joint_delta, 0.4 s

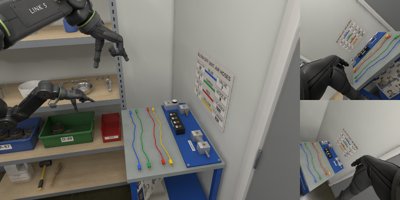R joints -26 135 50 93 109 -70 38, 529 -251 565, 0 0 -100, 100 0 0, 61, tips 13 -11 103, 13 89 104, 5 37 63, -9 33 56, -18 33 50. L joints 10 21 -21 131 2 -75 13, 501 141 223, 41 7 -91, -88 28 -38, 61, tips 13 11 103, 13 -89 104, 5 -37 63, -8 -34 56, -18 -33 50. Torso joints 870. Base. Camera 314 -809 767, 45 74 -50, 84 -54 -3

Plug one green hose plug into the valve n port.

R499501500500499501500499t500500500i500500500m500500500r500500500l501500500 L382444594507371459496499t500500500i500500500m500500500r500499500l501500500
